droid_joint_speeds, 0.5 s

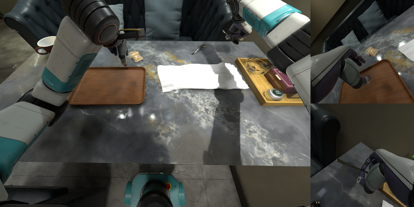R joints 92 28 -69 37 36 -80 93, 787 -414 66, 22 5 -97, 19 -98 -1, 0, tips 18 38 104, 20 55 103, 7 32 73, -8 29 66, -17 31 59. L joints 59 30 -38 129 22 -115 56, 541 130 116, 14 2 -99, -98 -17 -14, 40, tips 15 -20 122, 24 -75 123, 6 -75 123, -9 -31 78, -18 -33 71. Torso joints 224. Camera 165 1 373, 53 1 -85, 2 -100 0

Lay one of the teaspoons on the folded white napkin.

[-0.05, 0.17, -0.06, 0.33, 0.09, 0.00, -0.01, 1.00, 0.000, 0.000, 0.000, 0.000, 0.000, 0.000, 0.000, 0.000, 0.000, 0.000, 0.000, 0.000, 0.000, 0.000, 0.000, -0.01, 0.00, 0.00, 0.00, -0.01, 0.02, 0.00, 0.56, 0.000, 0.000, 0.000, 0.000, 0.000, 0.000, 0.000, 0.000, 0.000, 0.000, 0.000, 0.000, 0.000, 0.000, 0.000, 0.005]
